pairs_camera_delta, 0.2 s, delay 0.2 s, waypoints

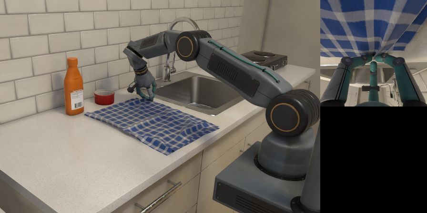R -45 -41 1458, 24 73 64, -35 -55 76, 9, tips 0 -12 144, 10 7 144, -11 7 145. Camera 1412, 5 -93 -36

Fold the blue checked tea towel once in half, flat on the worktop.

position x=-3 y=+1 z=-2 rotation rx=-0.1 ry=+0.0 rz=+0.0 grip=-9 thumb thumb_x=+0 thumb_y=+9 thumb_z=-3 index index_x=-12 index_y=-8 index_z=-6 middle middle_x=+13 middle_y=-7 middle_z=-7
